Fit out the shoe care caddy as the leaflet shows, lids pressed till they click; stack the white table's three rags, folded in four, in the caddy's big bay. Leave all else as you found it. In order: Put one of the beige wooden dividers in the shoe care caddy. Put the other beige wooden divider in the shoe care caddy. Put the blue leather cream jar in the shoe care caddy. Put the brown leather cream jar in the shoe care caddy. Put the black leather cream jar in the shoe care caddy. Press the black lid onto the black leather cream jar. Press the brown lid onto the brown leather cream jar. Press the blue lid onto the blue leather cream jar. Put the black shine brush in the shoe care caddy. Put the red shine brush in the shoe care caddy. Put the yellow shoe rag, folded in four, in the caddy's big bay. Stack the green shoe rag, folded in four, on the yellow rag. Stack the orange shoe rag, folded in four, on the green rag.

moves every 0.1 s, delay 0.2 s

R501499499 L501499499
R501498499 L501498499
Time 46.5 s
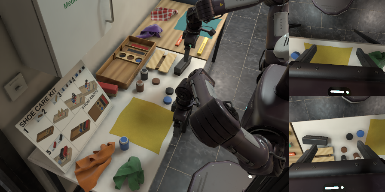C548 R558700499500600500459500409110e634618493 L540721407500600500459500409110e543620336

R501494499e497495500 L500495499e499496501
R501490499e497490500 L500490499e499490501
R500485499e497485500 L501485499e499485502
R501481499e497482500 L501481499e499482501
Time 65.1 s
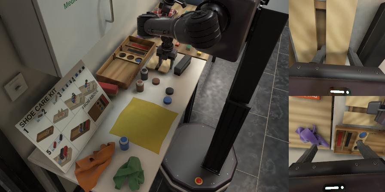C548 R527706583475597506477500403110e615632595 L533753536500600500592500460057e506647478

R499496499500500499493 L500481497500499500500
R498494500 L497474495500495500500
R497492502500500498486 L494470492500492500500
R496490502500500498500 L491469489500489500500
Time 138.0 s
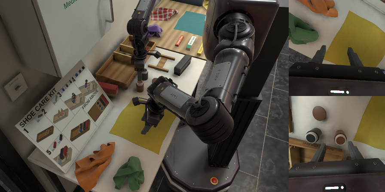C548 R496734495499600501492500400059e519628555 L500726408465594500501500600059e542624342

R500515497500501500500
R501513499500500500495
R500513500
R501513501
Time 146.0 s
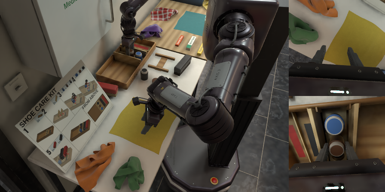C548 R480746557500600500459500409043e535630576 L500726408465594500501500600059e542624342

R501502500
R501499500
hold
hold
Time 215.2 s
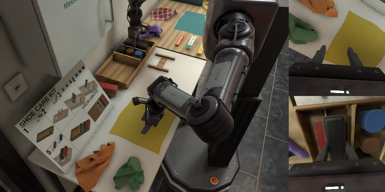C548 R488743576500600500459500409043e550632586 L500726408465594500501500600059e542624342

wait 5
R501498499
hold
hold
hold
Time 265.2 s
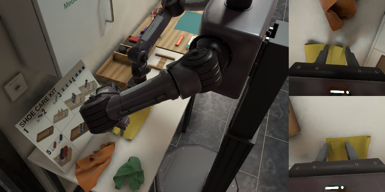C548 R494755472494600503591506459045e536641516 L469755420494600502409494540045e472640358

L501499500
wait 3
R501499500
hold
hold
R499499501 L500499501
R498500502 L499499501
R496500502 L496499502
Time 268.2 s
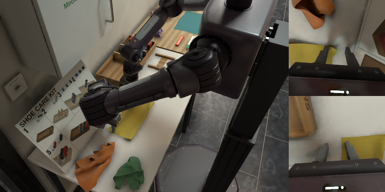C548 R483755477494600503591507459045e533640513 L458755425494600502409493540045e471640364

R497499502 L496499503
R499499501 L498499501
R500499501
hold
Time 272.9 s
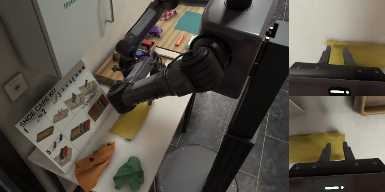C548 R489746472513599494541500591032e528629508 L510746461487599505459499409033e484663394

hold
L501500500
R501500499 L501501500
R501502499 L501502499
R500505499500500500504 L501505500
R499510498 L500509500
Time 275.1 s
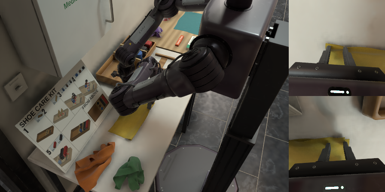C548 R487754470513599494541500591034e527636504 L509754461487599505460499408033e486665393

R501500500 L501500500
R501502499 L500502500
R502503499 L500503500
R502503500 L501503500
R501503500 L501503500
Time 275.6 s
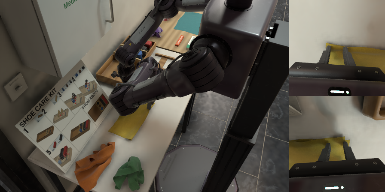C548 R488755470513599494541500591034e527636503 L509755461487599505460499408033e486665393

R501503499 L501503500
R501502499 L501503499
R502503499 L500503499
L500504499
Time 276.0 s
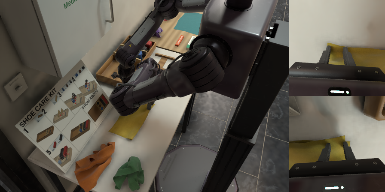C548 R488756470513599494541500591034e527637503 L509756462487599505460499408033e486665393

hold
R502502499500500500495 L500503499500500500495
hold
hold
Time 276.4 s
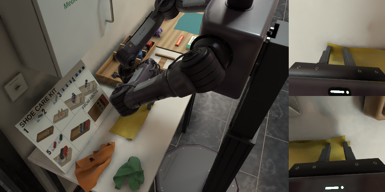C548 R488756470512599494541500591034e527637503 L509756462487599506460500408033e486665393

L500503499499500501504
hold
R502502500501500499496 L500503498499500500497
hold
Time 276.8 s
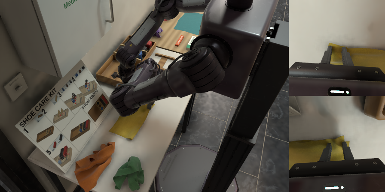C548 R488756470512599494541500591029e527637503 L509756462487599506460500408026e486665393

hold
R502503500500500500495 L499503497499500501495
R501503498 L498504495
R501503497500500499495 L498504493499500501495
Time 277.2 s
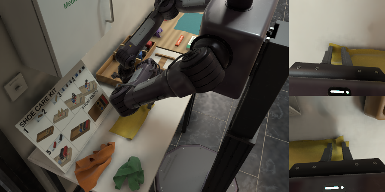C548 R487756470512599495541500591020e527637502 L509756462488599506460501408018e486665393

R500502495 L497504492
R500503495500500500495 L497504492499500500496
R500503495 L497504492
R500503495500500500497 L498504493499500501497
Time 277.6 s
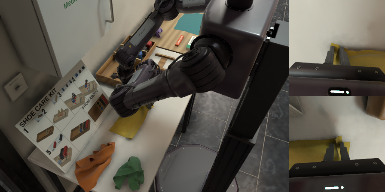C548 R487756468513599494541500591010e527638501 L509756461488599506460501408010e486665392

R500503494 L498504493
R500502496500500499497 L498504493499500501497
hold
R501503498500500500500 L499503496499500500500
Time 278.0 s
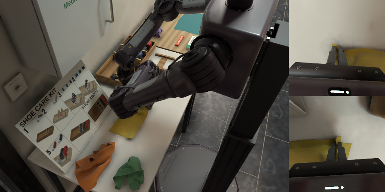C548 R486756467512599494541500591002e526638500 L508756459487599506460501408002e485665390

hold
hold
R502503499500500500504 L500503498499500501504
hold
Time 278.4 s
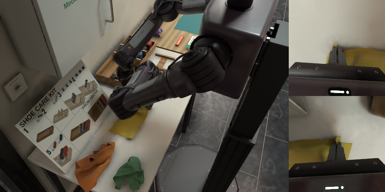C548 R486756467513599495541500591002e526638499 L508756458488599506460501409002e485665389

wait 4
R502502498
R501500498 L500501497
R501496498e501504501 L499497496
R501491497e501502503 L499492496
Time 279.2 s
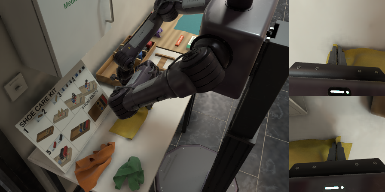C548 R486756466513599495541499591002e526638499 L508756458487599506460500409002e485665390

R501488497e500497503 L500488497
R500486497 L501487497
R500487498 L501487497
R500489498 L500489497
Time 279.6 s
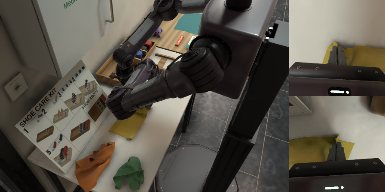C548 R486752465513599495541500591002e526638501 L507752457487599505460500409002e484664389

R500493498 L500493498
R501496499 L501496499
hold
hold
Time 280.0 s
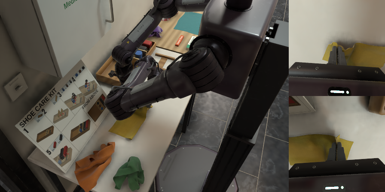C548 R485748464513599495541500591002e526635502 L507748456487599505460500409002e483663388

hold
R502501500 L502501499
R504502499 L504502499
R507504499499500501500 L507504498
R510506500498500501500 L510506497
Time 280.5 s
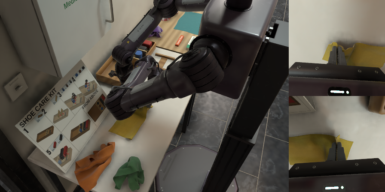C548 R486748465513599495541500591002e526635502 L507748456487599505460499409002e483663388

R512507500498500501500 L510508496
R511507500498500501500 L510508497
R510507501 L510508498
R510508502 L508508500
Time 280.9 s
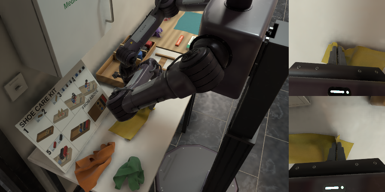C548 R490751464512599492541503591002e528636506 L511752454487599505460499408002e485665387

R507506501 L506507501
R504503501 L504504500
hold
hold
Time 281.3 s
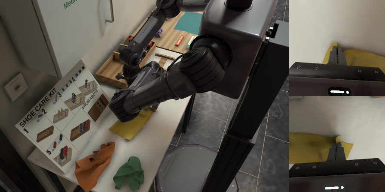C548 R493754465511599491541503591002e529638508 L514755455487599505460499409002e486667388

hold
R501499500500500500515
R501499500500500500507
hold
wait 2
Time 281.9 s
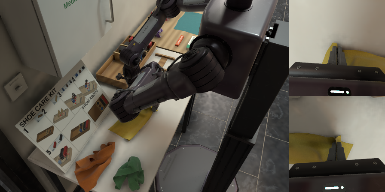C548 R493754465512599491541503591005e530638508 L514755454487599505460499409002e486667388

hold
R502500501500500500511
R503499502
R503499504500500500520
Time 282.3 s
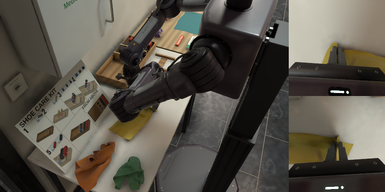C548 R493754465512599491541503591008e530638508 L514755454487599505460499409002e486667388

R503498505
R503498505500500500514
R503499504
R503499504500500500510
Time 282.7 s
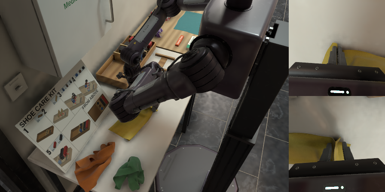C548 R494754467512599491541503591035e530638509 L514755454487599505460499409002e486667388

R503498505
R503498505
R503499504
R503499503
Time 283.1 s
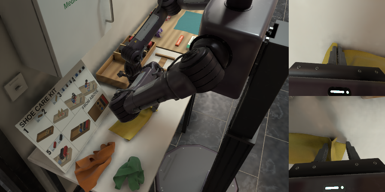C548 R495754469512599491541503591048e531637511 L514755454487599505460499409002e486667388

hold
R501499500
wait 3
R502499499500500500503
R503500497500500500496 L502499500501500501500
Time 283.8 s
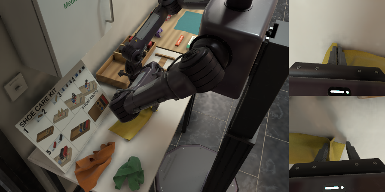C548 R495753470512599491541503591048e532637513 L514755454487599505460499409002e486667388

R505500495 L502499500502500503500
R507500493500500500495 L501499499502500505500
R506501495 L501499499502500506500e504505496
R503503497 L501499500503500506500
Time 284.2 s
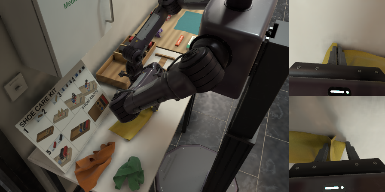C548 R497754469512599491541503591043e532637513 L514755455484598507460500408002e487667388

L500499500502500504500e505505494
R501502499 L500499500501500502500
R501501500
L501500500500500501500
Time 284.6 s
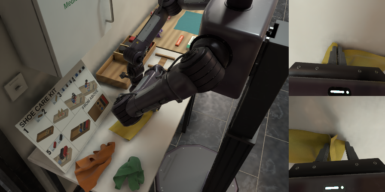C548 R498755467512599491541503591043e532638512 L514755455477597510460500408002e489670386

hold
hold
hold
R501501499
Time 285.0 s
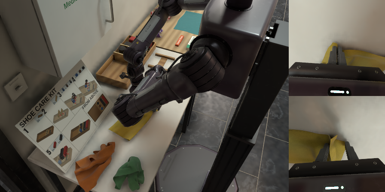C548 R498755468512599491541503591043e532638512 L514755455476597510460500408002e489670385

R501502499
R501503500
R501503500
R501503499
R502504499
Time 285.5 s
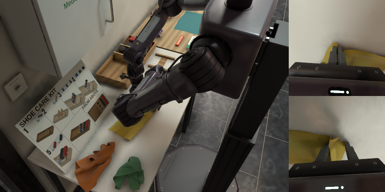C548 R498756467512599491541503591043e532639512 L514755455476597510460500408002e489670385

R502503500
hold
hold
R501503500500500500495
hold
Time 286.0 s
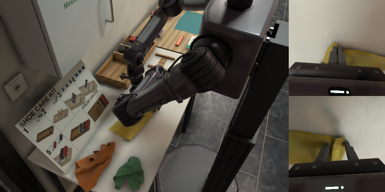C548 R498756467512599491541503591043e532639511 L514755455476597510460500408002e489670385

R501502500
R502502500500500500495
hold
R502503500500500500497
hold
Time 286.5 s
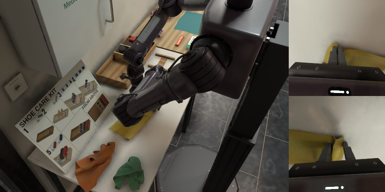C548 R498756467512599491541503591033e532639511 L514755455476597510460500408002e489670385

hold
R502503500500500500495
R501503498
R500503496500500500495
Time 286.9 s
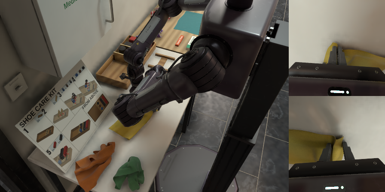C548 R498756467511599491541503591031e532639511 L514755455476597510460500408002e489670385

R499502494
R499502494500500499495
R499503493
R500503494500500500495
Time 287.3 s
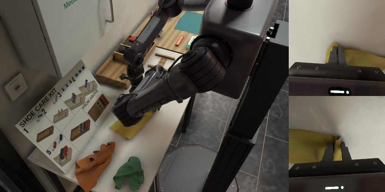C548 R497756466511599491541504591021e531639511 L514755455476597510460500408002e489670385

R500502494
R500502494500500500497
hold
R501502498500500500497
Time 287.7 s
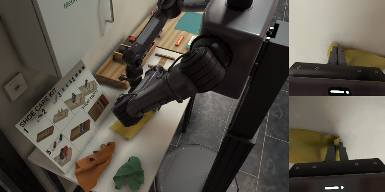C548 R496756464511599491541503591011e531640509 L514755455476597510460500408002e489670385

hold
R502503499
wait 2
R502502499 L500499499e502503496
R502501499500501499500 L500498499500501500500e503504493
